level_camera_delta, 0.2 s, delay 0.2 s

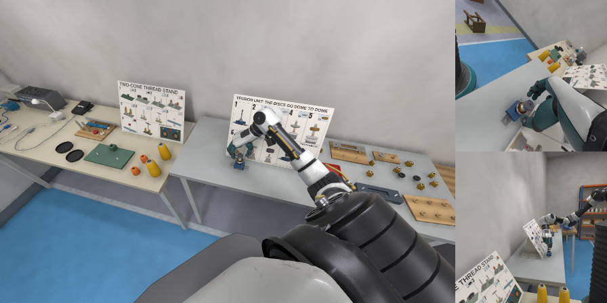R 57 599 479, 0 100 0, -100 0 -7, 43, tips 15 18 124, 24 76 126, 6 76 125, -10 41 65, -22 40 58. Base. Head -32 50. Camera 688, 0 77 64, 100 0 0

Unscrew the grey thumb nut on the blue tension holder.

R500500499501571500499t500500500i500500500m500501500r500499501l501499501 B500500500
